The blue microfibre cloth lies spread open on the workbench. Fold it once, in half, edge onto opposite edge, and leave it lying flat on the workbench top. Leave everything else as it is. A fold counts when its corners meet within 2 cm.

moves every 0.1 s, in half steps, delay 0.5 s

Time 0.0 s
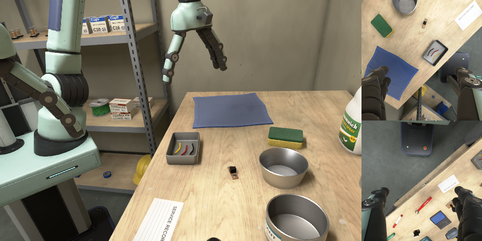C529 R429541324500600500585500552152t500408677i515590678m485590678e342478342 L503549417500600500415500448152t500592677i515409678m485409678e424466457

hold
R506502508500502500500t500504500i500497500m500497500 L506502508t500496500i500504500m500504500
R516504517502506499500t500507500i500493500m500493500 L514506517500504500500t500493500i500508500m500508500
R529508529505512497500t500510500i500490500m500490500 L526512531500506500500t500490500i500510500m500510500
R542512542507518498500t500510500i500489500m500489500 L537518542500508500500t500489500i500510500m500510500
R552520557509524497500t500509500i500490500m500490500 L546524555500512500500t500490500i500510500m500510500
R562524571513530498500t500508500i500490500m500489500 L554530564500516500500t500492500i500511500m500511500
R567526576514532496500t500506499i500490499m500490499 L554534570501516498500t500494500i500511500m500511500
R566528578514534496500t500506499i500490499m500490499 L551534567501516498500t500495500i500511500m500511500
R564530580514534494500t500506500i500489500m500490500 L546534564501516498500t500494500i500511500m500511500
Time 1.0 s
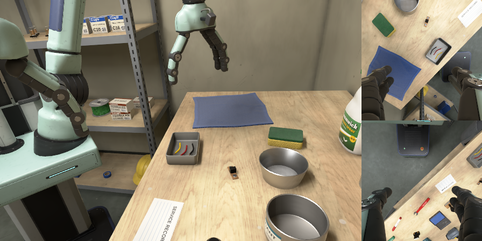C529 R435542330501600503589498545139t500418677i515580679m485580679e347479343 L508552423500600500413500451139t500582677i515420678m485420678e427466456

R562530579514534494500t500507500i500489500m500489500 L542534561500516500500t500493500i500511500m500511500
R562532579514534494500t500508500i500489500m500488500 L539536558500516500500t500492500i500511500m500511500
R560532580514534494500t500509500i500488500m500488500 L536538555501516498500t500492500i500504500m500504500
R557534582514534494500t500509500i500488500m500488500 L531538551501518498500t500491500i500505500m500505500
R555534581514534494500t500509500i500488500m500488500 L528540546501518498500t500491500
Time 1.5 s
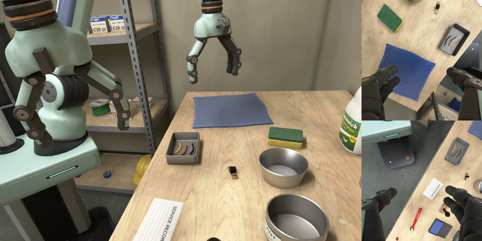C529 R453551352507599515599491513110t500430677i515563678m485563678e359486348 L522561442500600500406500466109t500570677i515438678m485438678e436470454

R553538582514534496500t500509500i500488500m500488500 L525540541501516498500t500502500i500501500m500501500
R551540582512534493500t500509500i500495500m500495500 L520542537501516498500t500497500i500506500m500506500
R549540581512534493500t500509500i500495500m500495500 L518544532501516498500t500501500i500501500m500501500
R546540583514534494500t500510500i500496500m500497500 L515544527501516498500t500496500
R546542583514534494500t500511500 L512546522500516500500t500496500
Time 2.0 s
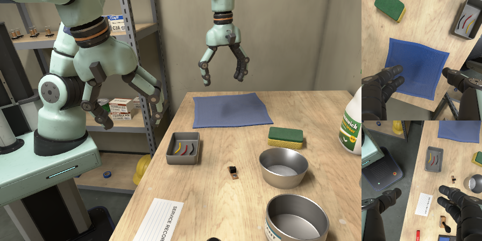C529 R469559374517596523597488481080t500443677i515545678m485545678e368491355 L531572456500600500402500482088t500557677i515447678m485447678e446474452

R544544582514534494500t500503500m500497500 L509548517500518500500t500500499
R537540578512532493500t500509499i500492499m500491499 L507546512500516500500t500494499i500506499m500506499
R530536567512528495500t500502500i500499500m500499500 L502542507501514498500t500499500i500499500m500499500
R523528551509522497500t500504500i500498500m500498500 L501532504501510498500t500496500i500501500m500501500
R517520534506516495500t500499500i500504500m500504500 L499522502500506500500t500501500i500497500m500497500
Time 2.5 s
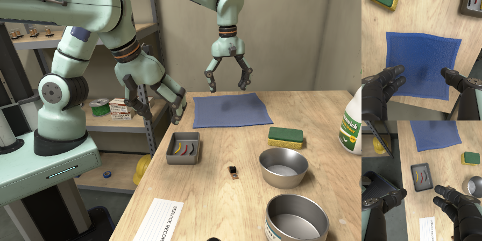C529 R481569394527593527588488453061t500456677i515539678m485539678e375495365 L535582463500600500400500495086t500556677i515449678m485449678e453479452

R509510519503510497500i500503500m500503500 L500514500500504500500
Lt500501500
R500500500
hold
hold
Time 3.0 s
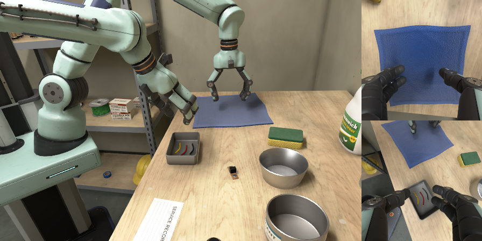C529 R489578410536589527574491434052t500461676i515535678m485535678e378498374 L536592465500600500400500506081t500553677i515450678m485450678e458483453

L500504500
L500522500
L498538499
L498542499
L500536500
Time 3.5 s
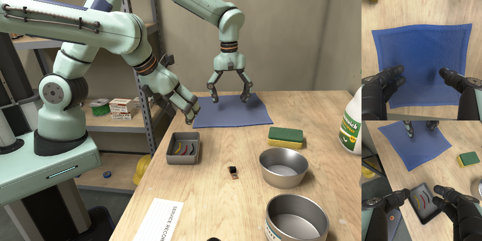C529 R489578411537589527573491432055t500460676i515538678m485538678e378498375 L536593465500600500400500507083t500554677i515448678m485448678e458483453

L500522500
L500510500
L498506499
L498506499
L497506497500504500500
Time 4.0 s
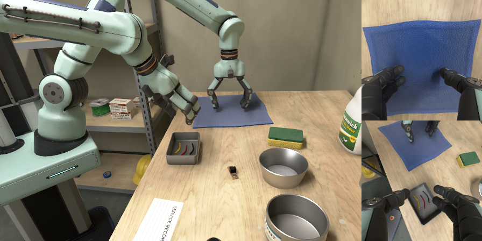C529 R489578411537589527573491432055t500460676i515538678m485538678e378498375 L536601465500600500400500507083t500554677i515448678m485448678e461486452

L495506494500510500500
L490506491500516500500
L488506486499520502500
L487506481499524502500
L489506480500526500500
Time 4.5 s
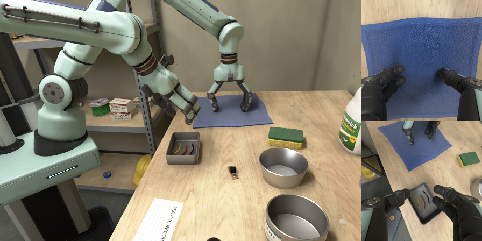C529 R489578411537589527573491432055t500460676i515538678m485538678e378498375 L536603465501600500400501509083t500554677i515448678m485448678e462486452

L488506478500528500500i500500501m500499501
L488506478499528502500
L490506476499526502500
L490506476499526502500t500502500
L489506474499528502500
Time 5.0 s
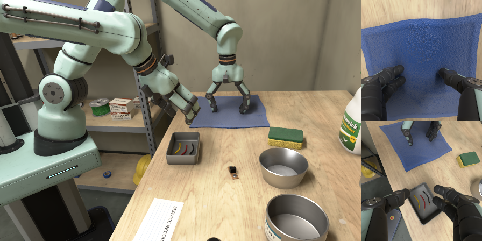C529 R489578411537589527573491432055t500460676i515538678m485538678e378498375 L534603462501600500403501526083t500553676i515448678m485448678e460484452

L491506474499528502500
L491506474501528502500
L491506474501526502500
L491506474499526502500t500500501
L493506475499528502500i500501500
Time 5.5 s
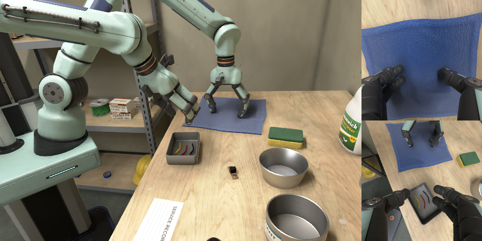C529 R489578411537589527573491432055t500460676i515538678m485538678e378498375 L531603456501600499413501550084t500554676i515447678m485448678e458483452

L493506475501528502500
L493506473501528502500t500499500m500499500
L495506474499526502500t500498500i500502500m500502500
L495506475499522502500t500494499i500504499m500504499
L495506482500518500500i500504500m500505500
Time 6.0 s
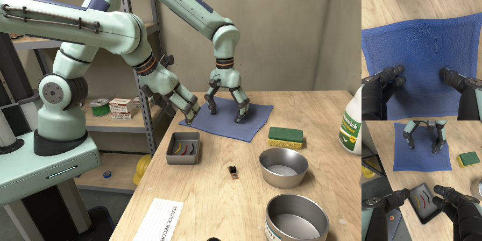C529 R489578411537589527573491432055t500460676i515538678m485538678e378498375 L530603450501600500428501569085t500555677i515448678m485448678e457482451

L496506486500512500500
L498504493499506502500t500496500i500503500m500503500
hold
Li500502500
hold
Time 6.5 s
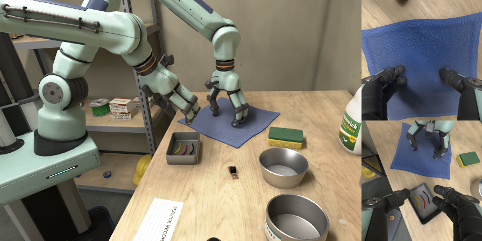C529 R489578411537589527573491432055t500460676i515538678m485538678e378498375 L529603445501600500441501581078t500552676i515451678m485452678e457482451

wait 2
R503504518500498500500 L499486504t500497500i500502500m500502500
R508508536 L501464511t500491499i500507500m500507500
R512514558500496500500 L505446531500498500500t500483498i500513499m500513499
R514516567501496498500 L507442552500496500500t500478496i500518498m500517498
R512520566501496498500 L512452566500496500500t500501501i500500501m500499501
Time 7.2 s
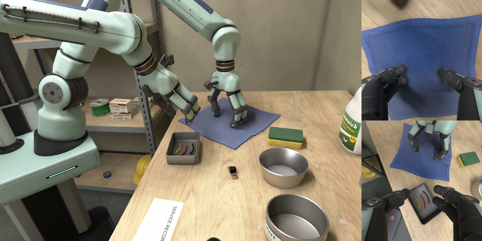C529 R489578411537589527573491432055t500460676i515538678m485538678e378498375 L529603444500600499443501582073t500549676i515454678m485455678e457482450

R507512540 L509474547t500505502i500497501m500498501
R502504513 L503494518t500505502i500498501m500498501
R501498498 L500500500t500499501i500501500m500501500
Lt500491499i500507499m500506499
L500500500t500499500i500501500m500501500
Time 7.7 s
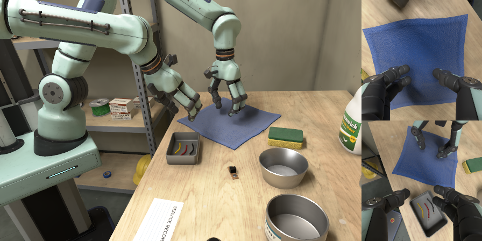C529 R492582425536589529575491435055t500460676i515538678m485538678e382504383 L531591454500600499442501581040t500530674i515468677m485468677e452479453

L500500500t500498500i500503500m500503500
R499500502 L500498506t500494499i500505500m500505500
R500504508 L503498526t500500501i500500501m500500501
R501508519 L509498548500498500500t500499500i500501500m500501500
R502514530499498502500 L512498572t500503500
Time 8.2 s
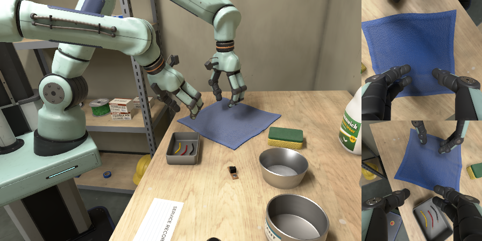C529 R493583426536589529575490435055t500460676i515538678m485538678e383504384 L531590456500600499442501581044t500533676i515467678m485467678e453479454

R503520538499496502500 L516498588500496500500t500501500
R502524549 L516502594500496500500
R500530556498496499500 L516510586500496500500
R498538562498496499500 L513518575501496498500
R497540560499496502500 L509524555501496498500
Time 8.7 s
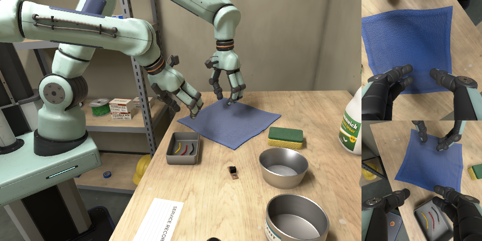C529 R493584429536589529575490435055t500460676i515538678m485538678e384506386 L532590463500600499441501581041t500532676i515469678m485469678e454480455

R497532545 L504522528501496498500
R498522529500498500500 L502516509
R498508512 L500506500500498500500
hold
hold
